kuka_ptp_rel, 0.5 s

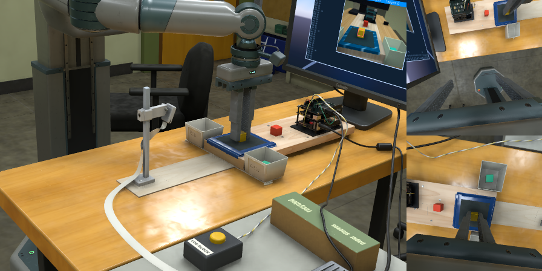R joints 86 5 -88 55 -95 89 -130, 747 -8 52, 1 0 -100, 0 -100 0, 20. L joints 103 45 -77 121 110 -104 80, 480 206 268, 0 0 -100, 0 -100 0, 128. Torso joints 758. Camera 1630 -854 544, -71 59 -38, 62 78 5

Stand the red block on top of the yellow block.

R: PTP_REL {A1 0.00, A2 -0.16, A3 0.00, A4 -0.29, A5 0.06, A6 0.07, A7 -0.13}
R: GRIP(50.2)
